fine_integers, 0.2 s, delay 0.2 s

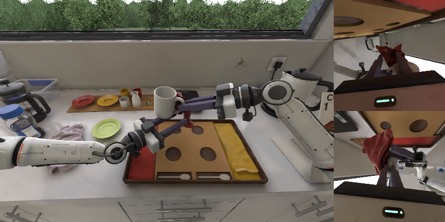R 527 -82 186, 35 85 -40, -92 38 0, 14. L 541 -72 118, 57 -82 -2, 82 57 0, 50. Base. Head -3 39. Camera 156 -5 467, 78 -4 -63, -5 -100 0
52711,-8184,18643,-11432,17148,7577,1377,54053,-7234,11794,7617,14502,-7458,5024,0,0,0,-531,6802

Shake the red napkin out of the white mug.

52663,-8194,18763,-11385,17075,7614,21,55028,-8703,11905,7621,14510,-7459,5024,-6,12,4,-537,6804
